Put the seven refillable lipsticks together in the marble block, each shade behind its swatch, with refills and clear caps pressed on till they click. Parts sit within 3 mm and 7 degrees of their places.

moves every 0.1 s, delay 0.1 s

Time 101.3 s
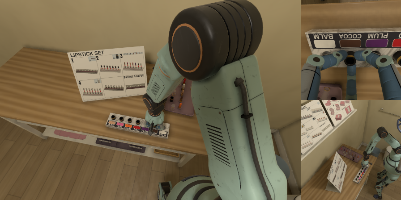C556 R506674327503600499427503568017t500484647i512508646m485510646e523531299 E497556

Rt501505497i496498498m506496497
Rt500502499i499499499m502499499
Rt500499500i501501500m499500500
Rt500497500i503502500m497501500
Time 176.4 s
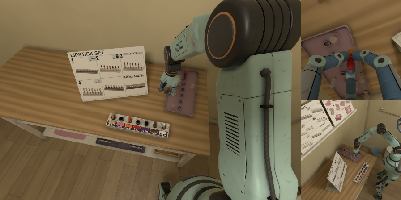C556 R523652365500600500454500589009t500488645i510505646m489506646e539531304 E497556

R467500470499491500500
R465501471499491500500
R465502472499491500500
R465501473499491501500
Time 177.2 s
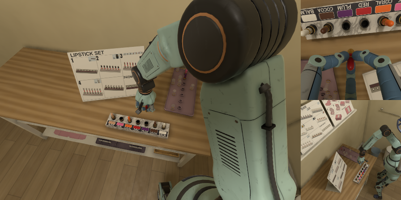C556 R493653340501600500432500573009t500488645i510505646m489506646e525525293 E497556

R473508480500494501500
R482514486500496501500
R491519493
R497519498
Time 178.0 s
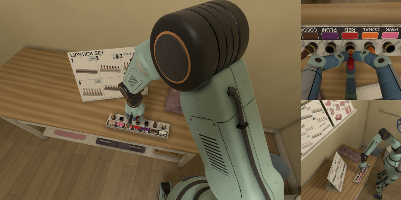C556 R482663332500600500426500567009t500488645i510505646m489507646e516530293 E497556

hold
hold
R501501500501500500500
R501503499502500499500
R501504499
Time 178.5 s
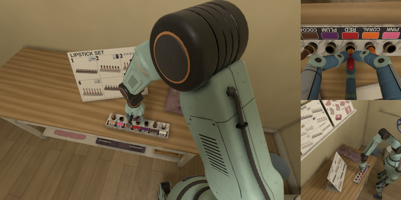C556 R483663332500600501426500567009t500488645i510505646m489507646e516530294 E497556

R501504500501500499500
R501503501
R500503500
R500504500
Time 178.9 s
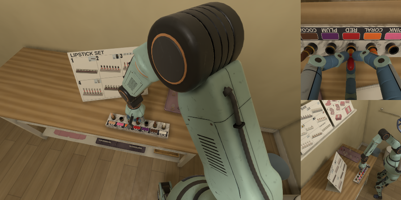C556 R483665332502600502426500567009t500488645i510505646m489507646e515530294 E497556

R500505500
R500504500
R500504500
R500504500
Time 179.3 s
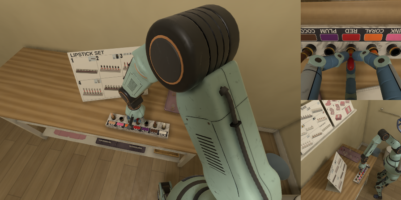C556 R483667332502600502426500567009t500488645i510505646m489507646e514532295 E497556

R500504500
R501503500
R501503500i481492489
R500504500
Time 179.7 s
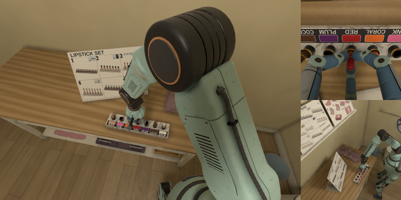C556 R483668332502600502426500567009t500488645i510505646m489507646e514533295 E497556

R500504500
R500504500
R500504500
R500503500
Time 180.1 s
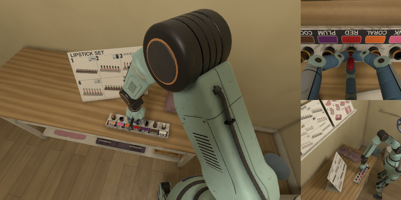C556 R483670332501600502426500567009t500488645i510506646m489507646e513534296 E497556

hold
hold
R500500500
hold
hold
hold
R500500500
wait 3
Rt500509495i486494492m514492491
Rt500503499i496498498m504498498
Rt500499500i501501500m499501500
Rt500497500i503502500m497502500
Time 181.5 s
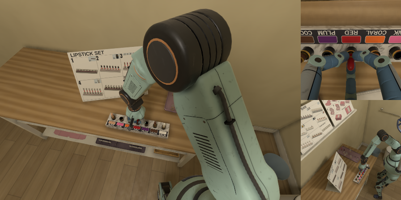C556 R483670332501600502426500567010t500487646i511506646m488507646e513534296 E497556

Rt500497500
hold
hold
R500501500t500499500i502501500m499500500
Rt500498500
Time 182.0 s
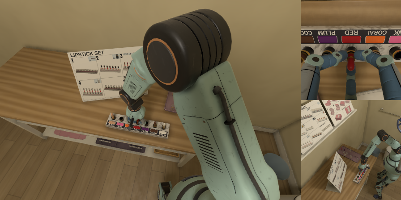C556 R483670332502600502426500567016t500484646i513508646m485509646e513534296 E497556

R500498500t500498501i502501501
R500494500
R500490500t500499501
R500488500
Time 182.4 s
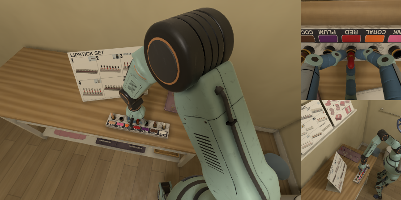C556 R483668332501600502426500567020t500482647i515509647m485509646e514533296 E497556

R500485500
R500484500
R500487500
R500490500
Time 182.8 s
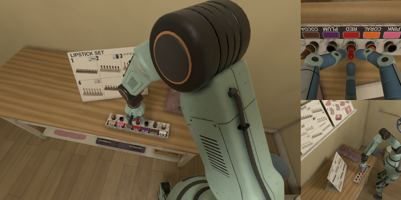C556 R483662332501600502426500567020t500482647i516509647m485509646e516529293 E497556

hold
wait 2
R500500500
R501499500
R503495503
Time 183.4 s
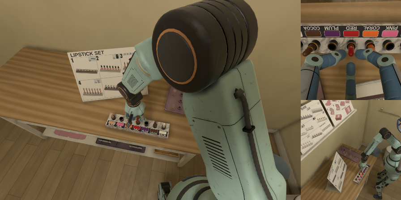C556 R483660332502600502426500567020t500482647i516509647m485509646e517528292 E497556

R506490507
R510487511500499500500
R516487514500497500500
R524491520500493500500
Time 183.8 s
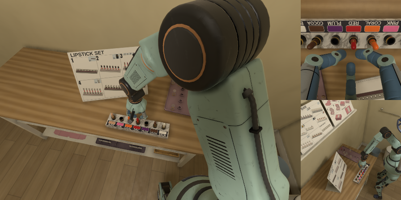C556 R486656335501600502425500566020t500482647i516509647m485509646e520526291 E497556

R531496524500490500500
R535498526501489499500
R536499526501489499500
R535499526501489499500
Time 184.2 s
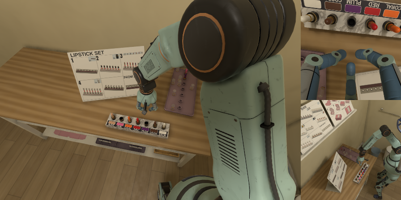C556 R498654344501600503417499556020t500482647i516509647m485509646e527525294 E497556

R535499526501488499500
R535499526501488499500
R535499527500489499500
R533499529500490499500
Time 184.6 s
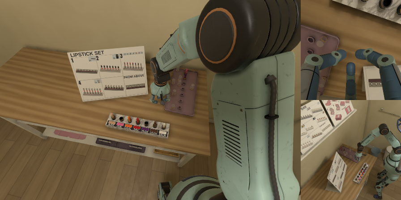C556 R514653356501600504409500540020t500482647i516509647m485509646e534527298 E497556

R532500530501490499500
R531501531501490500500
R531500531501491500500
R531500531501491499500
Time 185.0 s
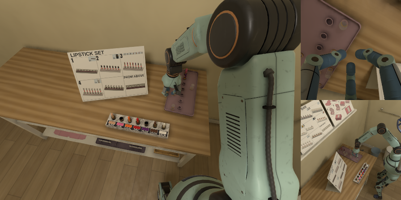C556 R528653369501600504403500526020t500482647i516509647m485509646e541531305 E497556

R530500531501490499500
R530500532501490499500
R530500532501491499500
R530500532501491499500
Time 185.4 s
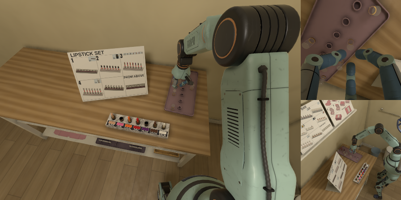C556 R541653383501600505401500511020t500482647i516509647m485509646e547537311 E497556

R530500532501490500500
R529500532501490500500
R526501533501491499500
R520502537501494499500
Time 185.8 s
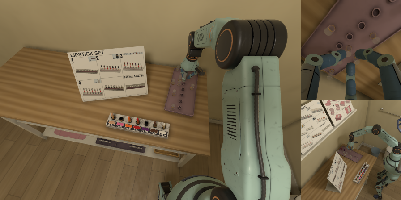C556 R554653397500600505400500496020t500482647i516509647m485509646e553547318 E497556

R513503540
R507505540501499500500
R502508536
R500514523
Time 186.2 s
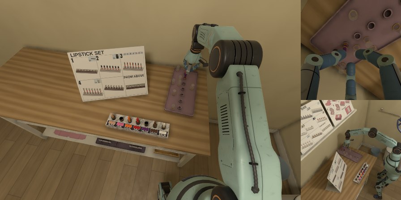C556 R561654414500600505400501491020t500482647i516509647m485509646e556566327 E497556

R500519511
R500518504
R500515501
R500507501
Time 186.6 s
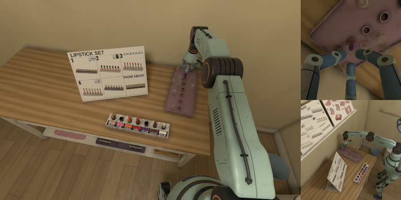C556 R561661420500600506400501490020t500482647i516509647m485509646e557581331 E497556

hold
R500500500
hold
R500501500
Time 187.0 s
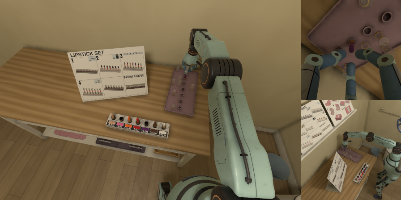C556 R561663420500600506400501490020t500482647i516509647m485509646e557582331 E497556

R500504500
R500507500
R500511500
R500514500
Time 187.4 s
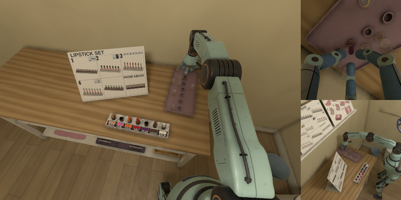C556 R561665420500600506400501490020t500482647i516509647m485509646e557582332 E497556

R500516500
R500516500
R500515500
R500512500
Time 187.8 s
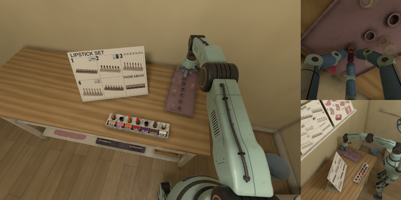C556 R561672420500600506400501490020t500482647i516509647m485509646e557587332 E497556

R500508500
R500504500
hold
hold
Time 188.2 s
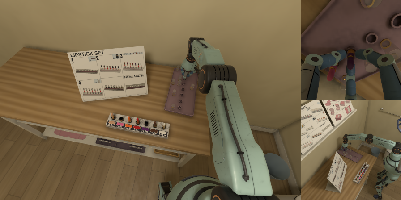C556 R561675420500600506400501490020t500482647i516509647m485509646e557589332 E497556

Rt500502500i498499500
Rt500505500i495497500m504498501
Rt500505500
Rt500505500i495497500m504498500
hold
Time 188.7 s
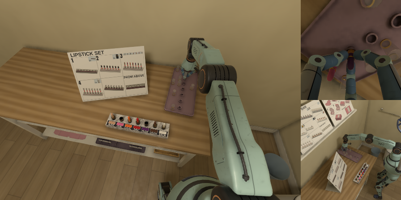C556 R561675420500600506400501490013t500486647i512507647m487508647e557589332 E497556

Rt500506497i491495495m509495495
Rt500512493i484491489m516490490
Rt500516490i479488485m521488486
Ri480489486
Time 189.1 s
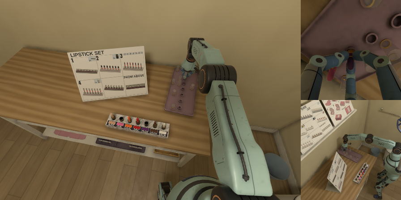C556 R561675420500600506400501490009t500488646i510506647m488507646e557589332 E497556

Ri481489487
R500496500
R500490500t500514492
R500483500
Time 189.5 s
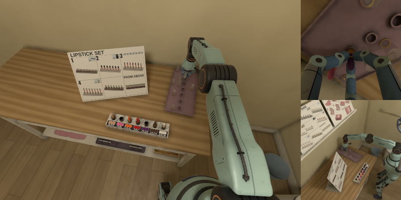C556 R561674420500600506400501490009t500488646i510506646m488507646e557589332 E497556

R500477500
R499470500
R499463499
R496465494499501500500
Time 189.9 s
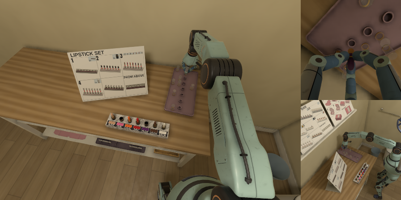C556 R561663420500600507400501490009t500488646i510506646m488507646e557582331 E497556

R492472488499503500500
R485482479499505500500
R479491471500507500500
R476497466500508500500
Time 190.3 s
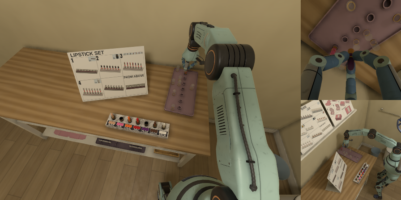C556 R556652413501600506400501496009t500488646i510506646m488507646e554566328 E497556

R475499465499508500500
R476500465499508500500
R476500465499509500500
R476500465499509501500
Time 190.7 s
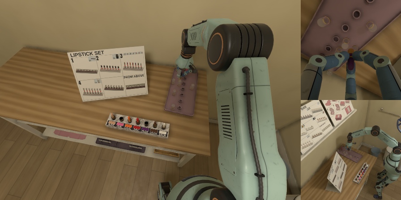C556 R546652398502600506400501509009t500488646i510506646m488507646e549549319 E497556

R475500465499508501500
R475500465499508500500
R475500464499509500500
R475500465499508500500
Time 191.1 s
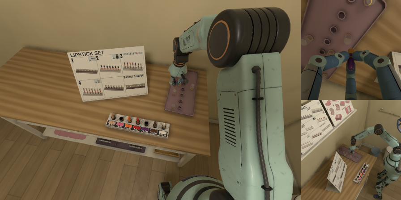C556 R535652382502600505402501522009t500488646i510506646m488507646e544538311 E497556

R475500465499508500500
R476500465499508501500
R476500465499508501500
R475501466499509500500
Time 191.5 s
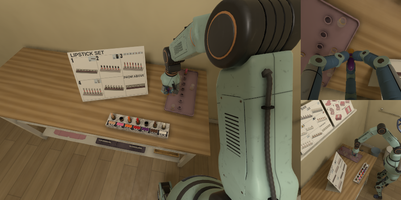C556 R524652367502600505406500534009t500488646i510506646m488507646e539530304 E497556

R473501466499510500500
R473501466499510501500
R474499466499510501500
R474500467499510500500
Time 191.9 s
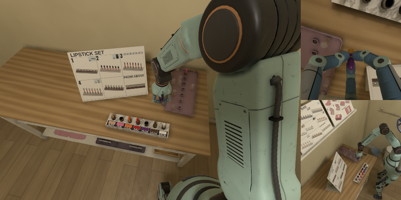C556 R512652352502600504412500547009t500488646i510506646m488507646e534525297 E497556

R473501466499510500500
R473502467499510501500
R473501468499510501500
R477506472499509500500
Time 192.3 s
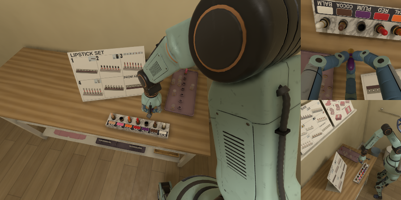C556 R501653337503600503420501560009t500488646i510506646m488507646e528522290 E497556

R484513480499506500500
R491518490499503501500
R497519496
R500516499
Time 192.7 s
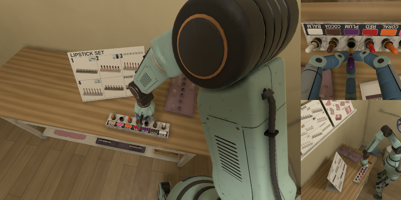C556 R494658330503600502425501566009t500488646i510506646m488507646e523523289 E497556

R500511500
R500506500
hold
hold
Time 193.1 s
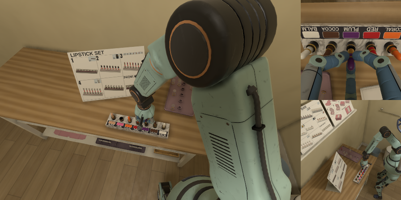C556 R495663330503600501425501566009t500488646i510506646m488507646e521526292 E497556

hold
R500501500501500500500
R501503500502500501500
R501504500502500501500
R500504500
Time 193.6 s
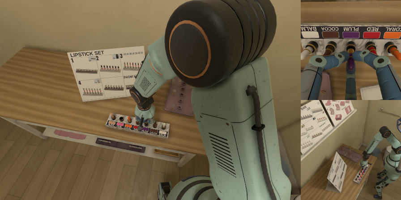C556 R495663330502600503425500566009t500488646i510506646m488507646e521526292 E497556

R500504500i480489486
R500504500
R500504500
R500504500
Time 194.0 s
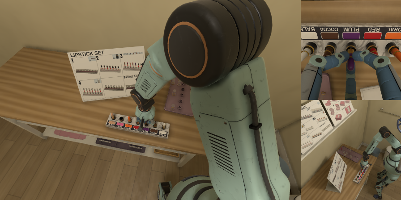C556 R495665330502600504425499566009t500488646i510506646m488507646e521527293 E497556

R500504500
R500504501
R500503501
R500503500
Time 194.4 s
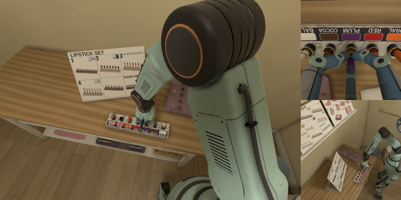C556 R495667330502600504425499566009t500488646i510506646m488507646e520528294 E497556

R500504500
R500504500
R500504500
R500504500
